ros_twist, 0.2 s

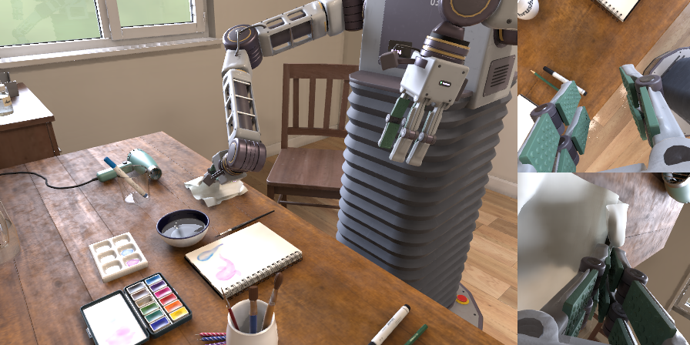R 530 -313 42, -7 -82 -58, -5 -57 82, 2. L 472 222 289, 21 -15 -97, -57 -82 0, 45. Camera 1019 552 535, -54 -72 -44, -80 61 -2

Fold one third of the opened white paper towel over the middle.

right_twist: {linear: {x: 0.003, y: -0.008, z: 0.003}, angular: {x: 0.35, y: -0.04, z: 0.00}}
right_gripper: {position: 0.003}
left_twist: {linear: {x: 0.000, y: 0.000, z: 0.000}, angular: {x: 0.00, y: 0.00, z: 0.00}}
left_gripper: {position: 0.045}
